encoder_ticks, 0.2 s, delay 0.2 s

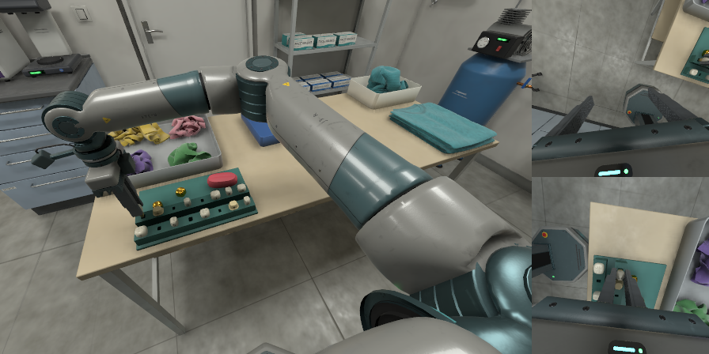R joints 97 3 -95 84 -83 86 -3, 590 102 75, 0 0 -100, 99 -12 0, 18. L joints 116 71 -84 117 112 -113 70, 441 423 264, -1 0 -100, 33 -94 0, 128. Torso joints 631. Base. Head -28 44. Camera 129 -35 520, 64 -34 -69, -46 -89 0
3152,2078,965,3000,1106,3024,2019,18,3368,2861,1092,3376,3328,761,2841,128,631,0,0,2048,1734,2546

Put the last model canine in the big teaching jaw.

3206,2166,995,3081,1150,3063,2088,0,3368,2860,1092,3376,3328,761,2843,128,631,0,0,2048,1735,2545
